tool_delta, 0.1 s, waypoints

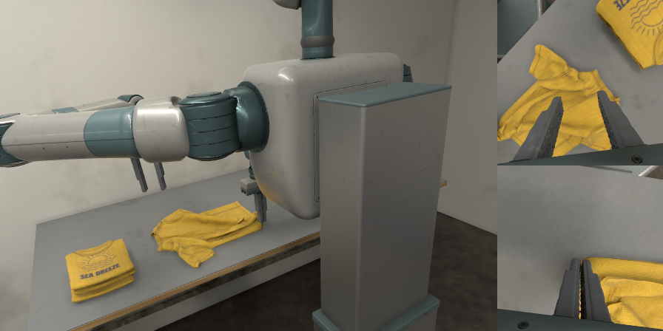R 1 624 1130, 0 100 -1, -87 0 -49, 3. L -335 413 1003, 7 100 4, -99 7 8, 50. Base. Camera 665, -3 34 94, 100 8 0

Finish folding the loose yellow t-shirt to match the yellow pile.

R497499492500499500499 L500500500500500500500 B500500500
